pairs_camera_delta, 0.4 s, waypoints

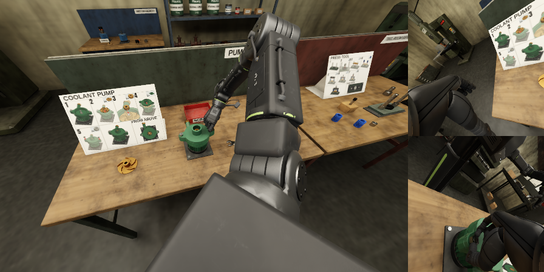R 34 -32 676, -19 65 74, -44 62 -65, 6, tips 15 25 91, 16 50 91, 5 37 53, -8 34 48, -18 34 44. L -477 108 298, 0 67 74, 83 42 -38, 81, tips 13 10 103, 18 -89 104, 3 -90 105, -11 -90 102, -24 -88 86. Base. Head -56 48. Camera 599, 0 -67 -74

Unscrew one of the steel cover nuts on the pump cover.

R: position x=-1 y=+0 z=+0 rotation rx=-0.1 ry=+4.6 rz=+4.5 grip=+4 thumb thumb_x=-1 thumb_y=-4 thumb_z=+0 index index_x=+0 index_y=+3 index_z=+0 middle middle_x=+0 middle_y=+0 middle_z=+0 ring ring_x=+0 ring_y=+0 ring_z=+0 little little_x=+0 little_y=+0 little_z=+0 | L: position x=+0 y=+0 z=+0 rotation rx=+0.0 ry=+0.0 rz=+0.0 | base forward=+0 left=+0 turn_left=+0.0 | head pan=+0.1 tilt=+0.0
